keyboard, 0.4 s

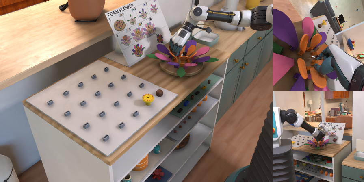R 196 720 1297, -26 96 10, -53 -5 -85, 5, tips 15 32 123, 16 59 124, 7 45 63, -10 43 56, -22 42 51. Base. Camera 774, -1 59 81, 100 2 0

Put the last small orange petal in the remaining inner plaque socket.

> d5 r24 s5 z27 thumb 0 -17 0 index -1 18 0 middle 0 -2 3 ring 0 -2 2 little 0 -1 1
